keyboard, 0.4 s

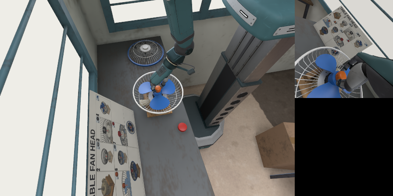R 30 616 416, -3 100 5, -87 -1 -48, 12, tips 14 27 124, 18 64 125, 7 45 63. Camera 779, -3 86 51, 100 3 0

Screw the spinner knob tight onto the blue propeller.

> a1 w1 k5 e9 l3 x12 thumb 1 -1 1
